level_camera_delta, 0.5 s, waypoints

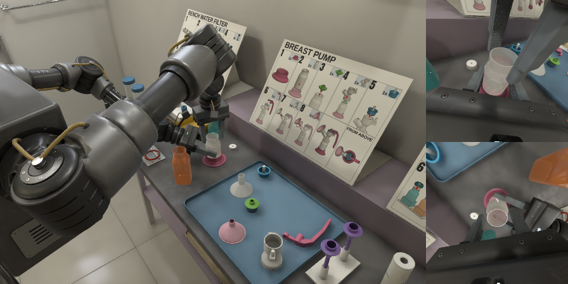R -37 608 864, 0 100 0, -93 0 -38, 54. L -34 660 863, 92 37 -14, -15 1 -99, 51. Base. Camera 710, -3 59 81, 100 6 0

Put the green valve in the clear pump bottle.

R508464486500494500497 L500500500500500500489 B500500500
